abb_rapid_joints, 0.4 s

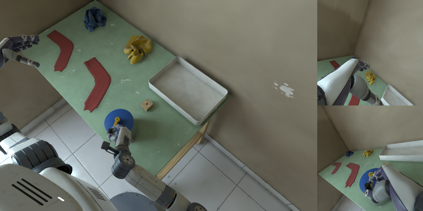R joints 41 3 -88 113 -2 -59 117, 309 274 170, -17 81 -56, 98 21 1, 6, tips 15 30 124, 16 58 126, 7 45 63, -10 43 56, -22 42 51. L joints -24 51 99 124 86 -91 65, 285 550 505, 77 -42 -48, -53 -84 -10, 96, tips 15 12 123, 21 -106 124, 4 -106 125, -13 -107 122, -28 -104 102. Torso joints 750. Camera 237 -156 1064, 30 36 -88, 71 -71 -5
T_ROB_R: MoveAbsJ [40.8,2.9,-88.3,112.5,-1.8,-58.8,116.6], vmax, fine, tool0;
T_ROB_R: g_MoveTo 6.3;
T_ROB_R: Set_thumb [14.7,30.1,124.1];
T_ROB_R: Set_index [15.8,57.8,125.6];
T_ROB_R: Set_middle [6.6,45.0,63.2];
T_ROB_R: Set_ring [-10.3,42.9,55.8];
T_ROB_R: Set_little [-21.9,41.7,51.2];
T_ROB_L: MoveAbsJ [-24.0,50.8,99.0,123.9,85.6,-91.5,65.1], vmax, fine, tool0;
T_ROB_L: g_MoveTo 96.0;
T_ROB_L: Set_thumb [15.0,12.0,123.1];
T_ROB_L: Set_index [21.1,-105.6,124.2];
T_ROB_L: Set_middle [4.0,-106.2,125.3];
T_ROB_L: Set_ring [-12.6,-106.9,121.5];
T_ROB_L: Set_little [-28.2,-104.4,102.2];
Set_torso [750.3];

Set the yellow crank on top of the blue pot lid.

T_ROB_R: MoveAbsJ [40.9,2.9,-88.4,112.5,-1.7,-58.8,116.7], vmax, fine, tool0;
T_ROB_R: g_MoveTo 5.7;
T_ROB_R: Set_thumb [14.7,28.5,124.2];
T_ROB_R: Set_index [15.8,58.4,125.6];
T_ROB_R: Set_middle [6.6,45.0,63.0];
T_ROB_R: Set_ring [-10.5,43.2,55.6];
T_ROB_R: Set_little [-21.5,41.7,51.3];
